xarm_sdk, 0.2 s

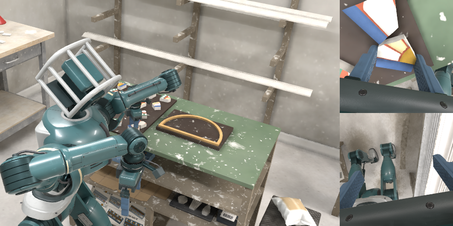R 321 -264 1137, 0 0 -100, 0 -100 0, 110. L 94 552 856, 0 0 -100, 57 -82 0, 57. Base. Camera 560 -1143 1965, -14 86 -50, 97 21 8
right.set_servo_cartesian([321.4, -264.5, 1137.0, -179.9, 0.0, 0.0])
right.set_gripper_position(850)
left.set_servo_cartesian([94.0, 552.0, 855.9, 179.8, -0.1, 35.1])
left.set_gripper_position(439)
base.move(0.0, 0.0, 0.0)

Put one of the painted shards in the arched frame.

left.set_servo_cartesian([94.1, 553.0, 856.1, 179.8, -0.1, 35.1])
left.set_gripper_position(358)
